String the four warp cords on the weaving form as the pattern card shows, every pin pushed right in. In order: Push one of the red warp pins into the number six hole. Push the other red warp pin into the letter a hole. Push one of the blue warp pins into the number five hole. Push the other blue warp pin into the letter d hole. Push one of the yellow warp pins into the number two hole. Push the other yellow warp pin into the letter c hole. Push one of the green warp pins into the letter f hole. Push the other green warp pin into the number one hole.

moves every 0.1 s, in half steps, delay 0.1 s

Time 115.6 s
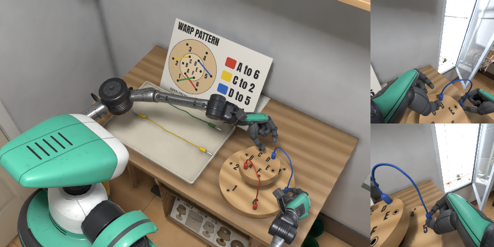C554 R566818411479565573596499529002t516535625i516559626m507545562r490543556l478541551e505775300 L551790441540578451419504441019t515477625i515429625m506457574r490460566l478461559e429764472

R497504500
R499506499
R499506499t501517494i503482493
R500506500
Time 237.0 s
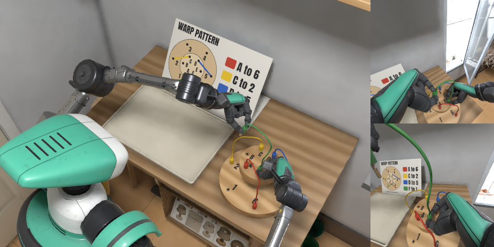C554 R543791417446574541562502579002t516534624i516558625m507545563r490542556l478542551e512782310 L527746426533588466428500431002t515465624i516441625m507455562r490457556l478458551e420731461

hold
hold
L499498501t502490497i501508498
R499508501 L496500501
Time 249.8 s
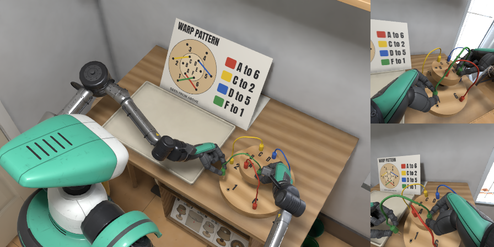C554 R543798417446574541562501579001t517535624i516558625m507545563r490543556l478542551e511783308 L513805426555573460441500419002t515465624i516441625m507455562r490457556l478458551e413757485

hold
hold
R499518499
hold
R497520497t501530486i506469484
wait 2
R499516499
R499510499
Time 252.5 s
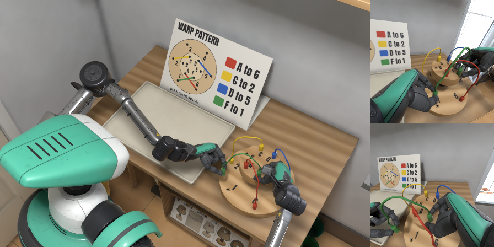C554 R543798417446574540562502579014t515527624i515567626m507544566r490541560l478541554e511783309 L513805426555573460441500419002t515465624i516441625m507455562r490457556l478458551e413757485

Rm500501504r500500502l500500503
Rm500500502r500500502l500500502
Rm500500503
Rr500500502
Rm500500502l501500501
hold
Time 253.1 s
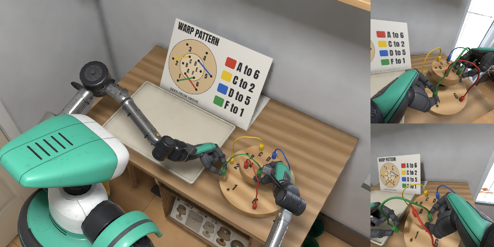C554 R543798417446574540562502579015t515526625i515568626m506544574r490541565l478540558e511783309 L513805426555573460441500419002t515465624i516441625m507455562r490457556l478458551e413757485

Rr500499501
R501498499l500499501 L500502500
R503494497r500499501 L500504497501502501500
R504490496 L503510494
R507486493 L506514495503504500500
R509484492 L509516495504506502500
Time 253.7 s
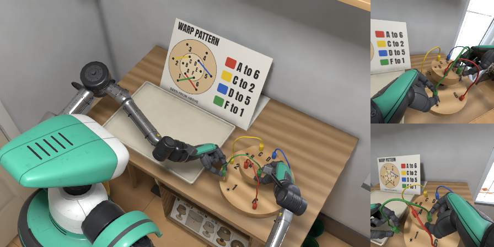C554 R544797417446574540562502579015t515526625i515568626m506543574r490540566l479539560e511783309 L513806425554574460440500420002t515465624i516441625m507455562r490457556l478458551e414758485

R510484493 L509516495503506503500
R509484495 L507516493503506503500
R507484493 L506516495503506503500e507498493
R509484492 L506516495504506502500
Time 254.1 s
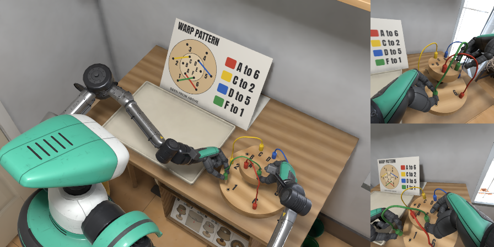C554 R546794415446574540562502579015t515526625i515568626m506543574r490540566l478539560e512783310 L515810424551575459437501422002t515465624i516441625m507455562r490457556l478458551e416759484

R509486492 L506514495504504502500
R510488493 L506516495503504503500
R510484493 L506516495503506503500
R506484495 L506516495
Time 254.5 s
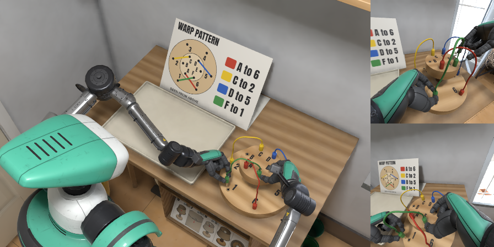C554 R548791414446574540562502579015t515526625i515568626m506543574r490540566l478539560e512783311 L516813423548577459434502425002t515465624i516441625m507455562r490457556l478458551e417760483

R504486496 L506510497503504500500
R502492496 L504504499
L501502499
R500498500
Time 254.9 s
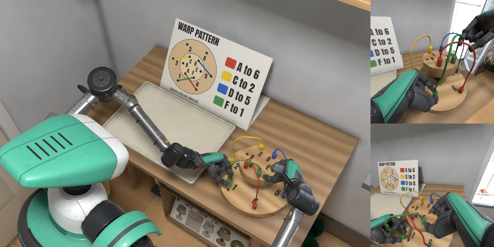C554 R549788413446574540562503579015t515526625i515568626m506543574r490540566l479539560e513782311 L518816422547578459432503427002t515465624i516441625m507455562r490457556l478458551e419761482

hold
hold
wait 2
L497498500
hold
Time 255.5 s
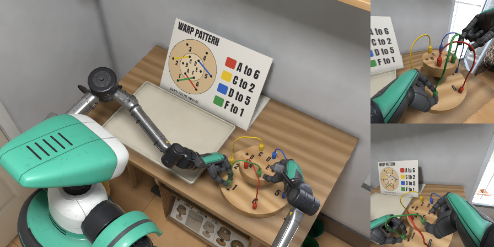C554 R549788413446574540562502579015t515526625i515568626m506543574r490540566l479539560e513782311 L517816422547578459432502427002t515465624i516441625m507455562r490457556l478458551e419761482

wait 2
L499502499
hold
L500504497
L501506499
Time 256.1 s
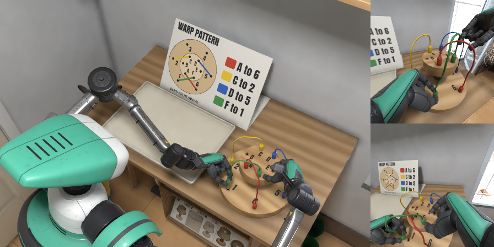C554 R549788413446574540562502579015t515526625i515568626m506543574r490540566l478539560e513782311 L517816422547578459432502427002t515465624i516441625m507455562r490457556l478458551e419761482

L500508500
L500508500
L500506500
L500506500t502490497
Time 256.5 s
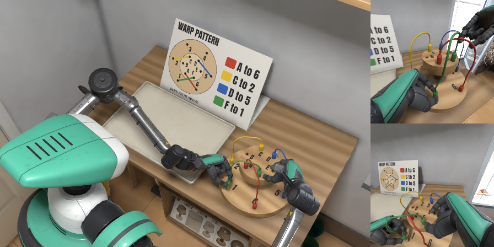C554 R549788413446574540562502579015t515526625i515568626m506543574r490540566l479539560e513782311 L517818422547578459432502427002t515465624i516441625m507455562r490457556l478458551e419762482

L500506500
L500506500
L499506499
L499504499e501496499
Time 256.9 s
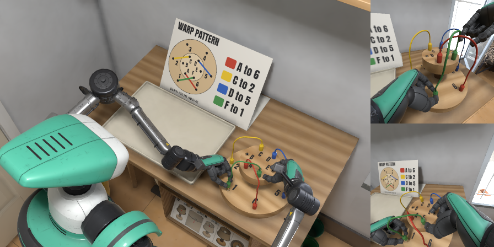C554 R549788413446574540562502579015t515526625i515568626m506543574r490540566l479539560e513782311 L517819422547578459432502427002t516465624i516441625m507455562r490457556l478458551e419763482

Re500494497
hold
hold
hold
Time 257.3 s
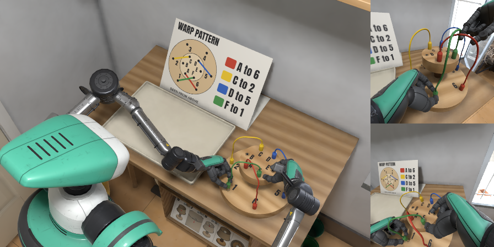C554 R549788413446574540562502579015t515526625i515568626m506543574r490540566l479539560e513782311 L517820422547579459432502427002t516465624i516441625m507455562r490457556l478458551e420763482

L500500500i501511496
L500502500t501489497i501512496
L499504499
L499506499t502488496
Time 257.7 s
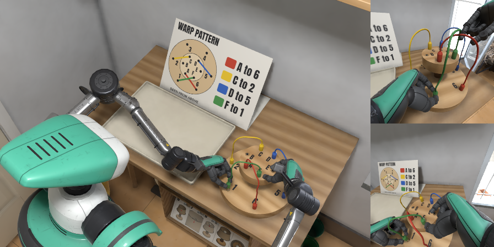C554 R549788413446574540562502579015t515526625i515568626m506543574r490540566l479539560e513782311 L517820422547578459432503427002t516465624i516441625m507455562r490457556l478458551e420763482

L499508499
L499510499
L499510499t501485495i502515494
L500512500t501483494i503518493
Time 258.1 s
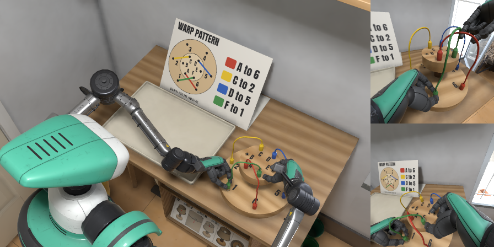C554 R549788413446574540562502579015t515526625i515568626m506543574r490540566l479539560e513782311 L517821422547578459432503427002t517465624i516441625m507455562r490457556l478458551e420764482

L500514500t501480492i504520491
L499512499t501477491i504523490
L499508499t502474489i504525488
L499508499t502474488i503527487
